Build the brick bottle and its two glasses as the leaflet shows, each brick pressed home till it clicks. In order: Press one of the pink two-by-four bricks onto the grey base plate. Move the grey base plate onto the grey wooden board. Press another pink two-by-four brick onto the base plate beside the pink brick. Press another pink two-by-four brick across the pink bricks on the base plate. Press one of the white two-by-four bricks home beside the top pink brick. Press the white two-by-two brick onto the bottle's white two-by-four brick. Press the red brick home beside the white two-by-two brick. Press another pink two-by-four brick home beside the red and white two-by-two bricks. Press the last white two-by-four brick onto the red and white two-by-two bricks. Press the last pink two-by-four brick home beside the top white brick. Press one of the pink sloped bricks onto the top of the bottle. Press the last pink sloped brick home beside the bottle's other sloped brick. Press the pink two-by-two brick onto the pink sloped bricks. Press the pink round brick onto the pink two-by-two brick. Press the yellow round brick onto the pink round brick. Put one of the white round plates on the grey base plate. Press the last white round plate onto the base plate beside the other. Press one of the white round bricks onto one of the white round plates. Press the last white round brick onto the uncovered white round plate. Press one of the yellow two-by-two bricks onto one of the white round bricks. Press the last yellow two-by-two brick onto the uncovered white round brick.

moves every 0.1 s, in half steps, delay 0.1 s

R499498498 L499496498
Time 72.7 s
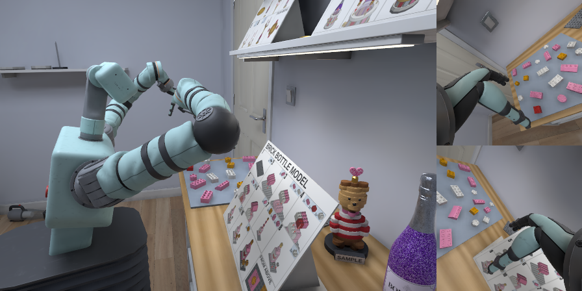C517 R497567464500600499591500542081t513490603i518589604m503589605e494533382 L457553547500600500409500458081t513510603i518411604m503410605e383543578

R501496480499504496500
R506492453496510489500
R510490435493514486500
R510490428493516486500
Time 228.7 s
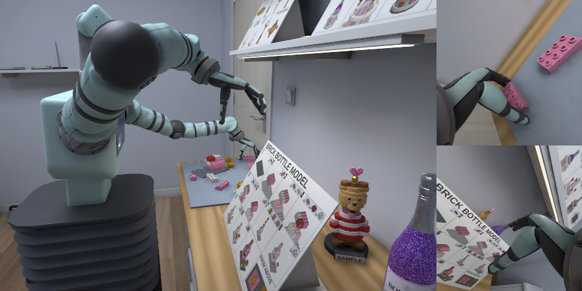C517 R510532414521595476597476492081t513490603i518589604m503589605e464499353 L537621591500600500400500498075t513504605i518416606m503417605e446575566

Lt500495500m500505500
Lt500495500i500504498m500504500
Lt500490501i500497500m500503500
Lt501474498i499509501m500509499
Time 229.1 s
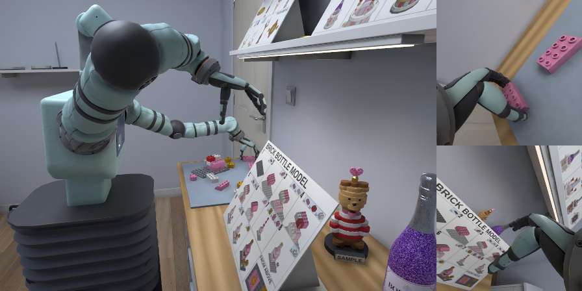C517 R510532414521595476597476492081t513490603i518589604m503589605e464499353 L537621591500600500400500498062t513499604i518424606m503424605e446575566

Lt502461493i499520501m500514498
Lt502463492i499522499m500517497
Lm501518497
Lt501467493i500520499
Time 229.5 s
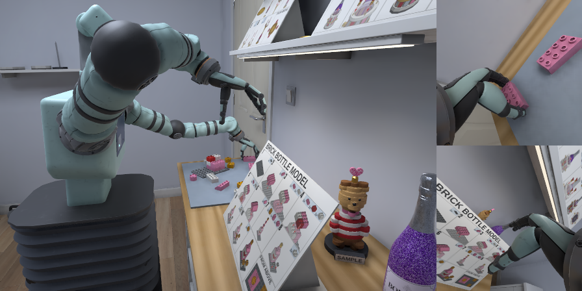C517 R511532414521595476597476492081t513490603i518589604m503589605e464499353 L537621591500600500400500498057t514494605i517424607m503424605e446575566

Lt501470494i500517499m501516497
Lt500473496i500514500m500514498
Lt500478497i500510500m500511499
Lt499482498i500507500m500509499
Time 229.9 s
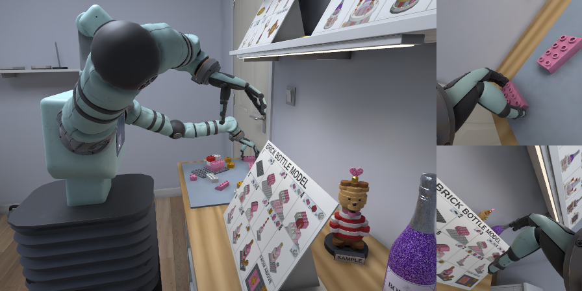C517 R510532414521595476597476492081t513490603i518589604m503589605e464499353 L537621591500600500400500498058t513495605i518424606m503424605e446575566

Lt499485499i500505500m500508499
Lt499488499i500505500
Lt500489500i500504501m500508500
L497494499m501509500
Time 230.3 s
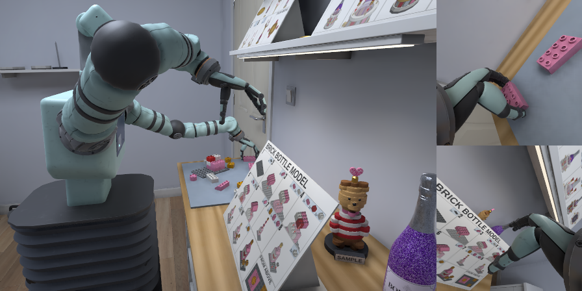C517 R510532414521595476597476492081t513490603i518589604m503589605e464499353 L537621591500600500400500498059t513495604i518423606m503424605e446575566

L499472496t500487499i500505500m501509499
L499444496t500481498i500509500m500511498
L492420495498490501500t501471496i499515500m500514498
L484410491498480501500t501473496i499513500m500513498
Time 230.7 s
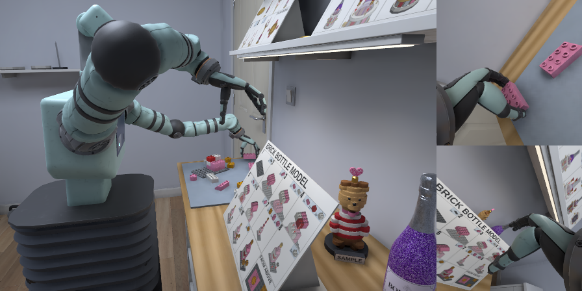C517 R511532414521595476597476492081t513490603i518589604m503589605e464499353 L537614591500600500400500497058t513495604i518424606m503424605e444574568

L468420477499474498500t501477498i500511501m500512499
L450438461497470499500t500480498i500509500m500511499e460530512
L436460451498470501500t500482499i500507500m501509499
L429478445498470501500t500483499m501510499
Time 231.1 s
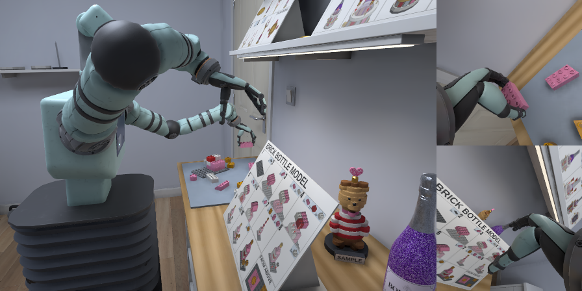C517 R510532414521595476597476492081t513490603i518589604m503589605e464499353 L529598585501600499403501477058t513495605i518424606m503424605e435580571

L427492444498468501500t500484499i500506500
L426498442497468503500t500485499i500505500m500509499
L425502440497470503500
L425504438498470501500t500486499e468544475
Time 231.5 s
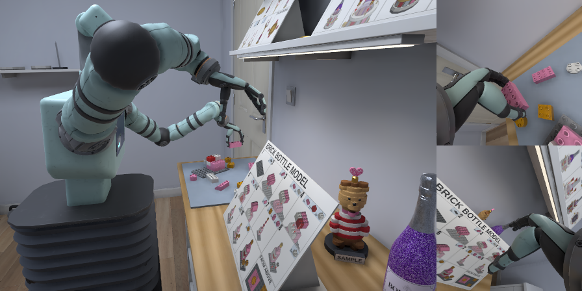C517 R510532414521595476597476492081t513490603i518589604m503589605e464499353 L513597572501600498411500455059t513495604i518424606m503424605e425588570

L425508438498474501500t500487500i500504501
L428514443499480503500t500488500
L450522461499488503500
L475528479t500483499i500507500m500510499
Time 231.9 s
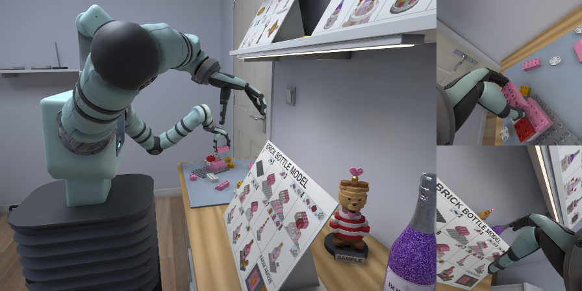C517 R510532414521595476597476492081t513490603i518589604m503589605e464499353 L498599560502600498420501440059t513496605i518424606m503424605e417597565

L490520491t501475497i500512500m500512498
Lt501474497i500512500
Lm500513499
L497498499501500502500t501477498i500511500m500512499
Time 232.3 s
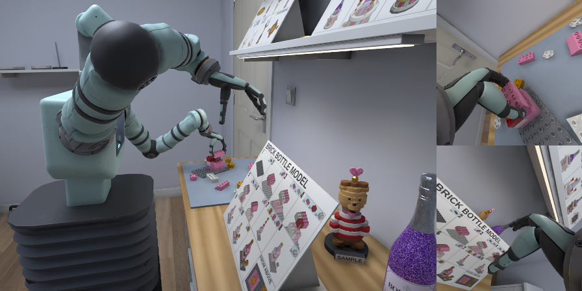C517 R511532414521595476597476492081t513490603i518589604m503589605e464499353 L496603558502600498421500439058t513495605i518424606m503425605e416598564

Lt501479498i500509500
L497496499t500480498i500508500m501511499
Lt500481499
Lt500483499i500506500m500510499
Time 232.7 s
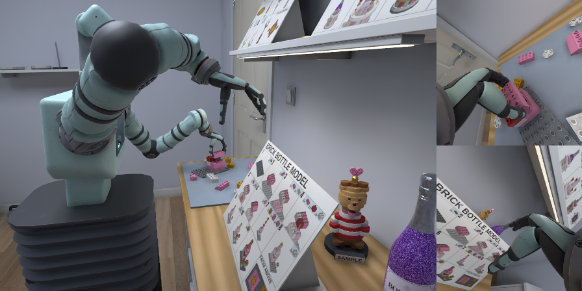C517 R510532414521595476597476492081t513490603i518589604m503589605e464499353 L496603558501600498421499439058t513495605i518424606m503425605e416598564

Lt500484499
Lt500483499m500510499
hold
hold
L500504500503500501500
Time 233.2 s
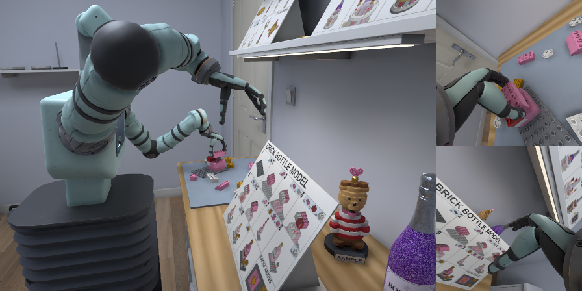C517 R510532414521595476597476492081t513490603i518589604m503589605e464499353 L496603558501600498421499439058t513495605i518424606m503425605e416598564

L504510499507500502500t500484499i500506501
L502514499505500502500t500485499
L498514501
L498512501t500482499i499508500
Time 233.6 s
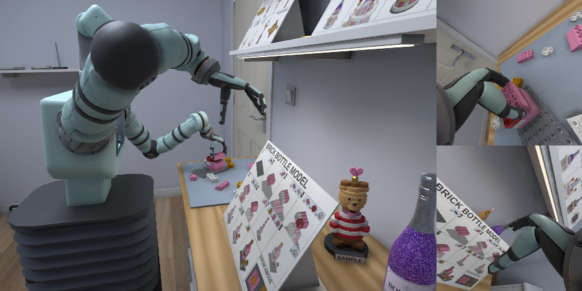C517 R511532414521595476597476492081t513490603i518589604m503589605e464499353 L497606558499600501421500439059t513495605i518424606m503425605e416598564

L496508501t501479498i499509500m500511499
L496506499
L497504499i500509500
Lt500481498i500508500
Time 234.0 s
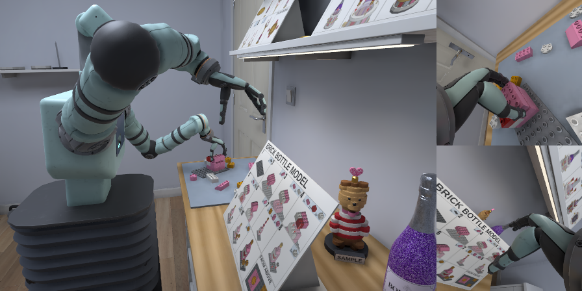C517 R510532414521595476597476492081t513490603i518589604m503589605e464499353 L496609559499600501421500439058t513495605i517424606m503425605e414599564

hold
Lt500484499i500506501m501510499
Lt500486499i500505500m501508499
Lt499489500i500503500m501507499
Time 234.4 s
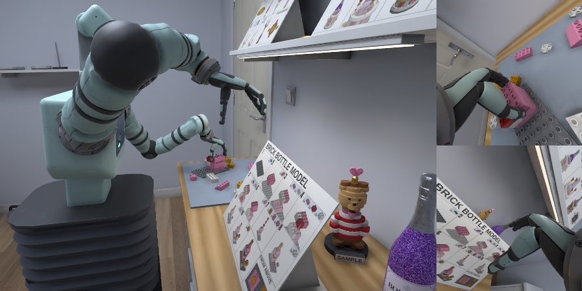C517 R511532414521595476597476492081t513490603i518589604m503589605e464499353 L496609559499600501421500439059t513495604i517424606m503424605e414599564

Li500504500m500509499
hold
Lt500487500
Lt500484499i500506500
Lt500483499i500507501m501510499
L496496501t500482499
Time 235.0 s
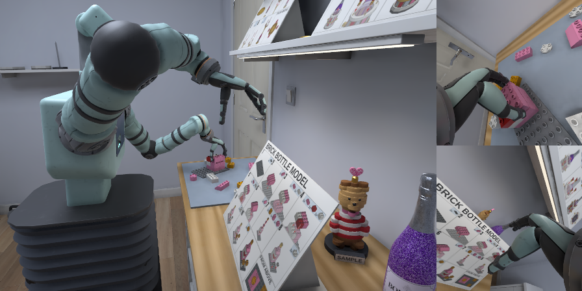C517 R511532414521595476597476492081t513490603i518589604m503589605e464499353 L496609559499600501421500439059t512496604i518424606m503425605e414599564

L496498501t500483499
L496498501501500502500t500481499i500508500m500511499
L496500501t501478498i500510500
L498500501m500512499
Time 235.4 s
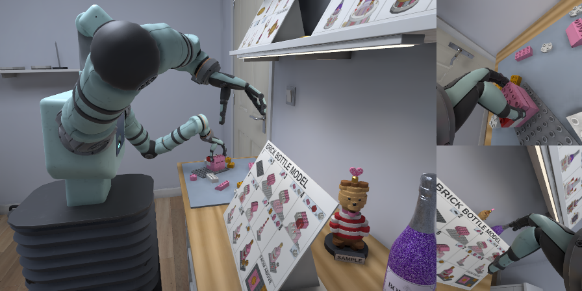C517 R510532414521595476597476492081t513490603i518589604m503589605e464499353 L496609559498600501421500439058t513495605i518424606m504425605e414599564

L498500501
L498500501t501479498i500509500m500511499
L497500499
Lt500480498i500508500
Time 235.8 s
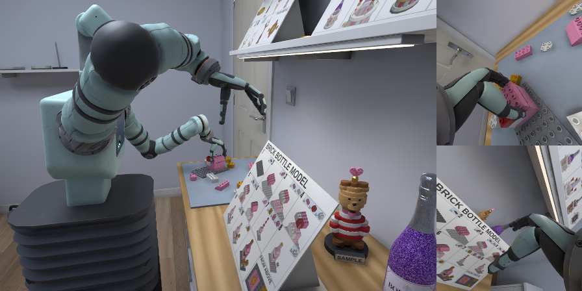C517 R510532414521595476597476492081t513490603i518589604m503589605e464499353 L496609559498600501421500439058t513495605i518424606m503425606e414599564

Lt500482499i500507501
Lt500484499i500506500m500509499
Lt500485499
Lt500484499m500510499
hold
Lt500486500i500505501m500509499
Lt500487500i500504501m500508499
Lm500509499
Li500505500m500508499
Lt500495500i500502500m500504500
L498496501t500501500i500499500m500499500
L498490501t500501500m500499500
L498482501t500502500i500498500m500498500
